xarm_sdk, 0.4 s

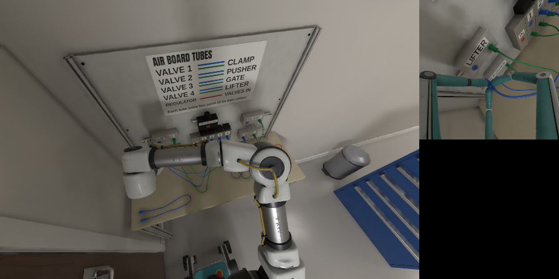R 649 88 245, 74 -12 -66, -67 -13 -73, 10, tips 0 -10 167, 11 5 167, -11 6 166. Base. Head -16 53. Camera 219 -23 864, 57 -17 -80, -28 -96 0
arm.set_servo_cartesian([648.6, 88.1, 245.0, -132.1, -10.4, -90.1])
arm.set_gripper_position(49)
arm.move_thumb(0.0, -9.9, 167.0)
arm.move_index(10.8, 5.0, 166.7)
arm.move_middle(-11.1, 6.0, 166.3)
base.move(0.0, 0.0, 0.0)
head.move(-16.5, 53.3)

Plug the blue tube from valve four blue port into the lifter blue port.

arm.set_servo_cartesian([676.5, 87.6, 238.4, -131.7, -10.3, -90.2])
arm.set_gripper_position(0)
arm.move_thumb(0.0, -10.0, 167.3)
arm.move_index(-1.3, 3.9, 160.6)
arm.move_middle(0.8, 3.7, 160.2)
head.move(-16.5, 53.4)
